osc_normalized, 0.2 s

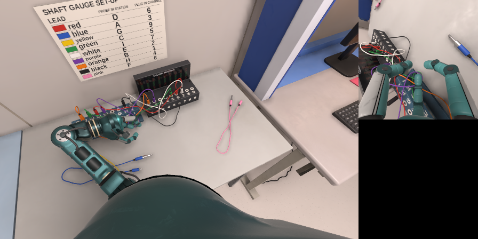R 487 97 964, 27 -57 -78, -24 74 -63, 30, tips 0 -24 153, 20 12 152, -20 12 152. Base. Camera 100 -14 1558, 55 -11 -83, -20 -98 0

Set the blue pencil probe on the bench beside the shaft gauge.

[-0.033, 0.163, -0.143, -0.165, 0.001, 0.069, 0.59, 0.000, 0.000, 0.000, 0.000, 0.000, 0.000, 0.000, 0.000, 0.000, 0.000, 0.000, 0.000]
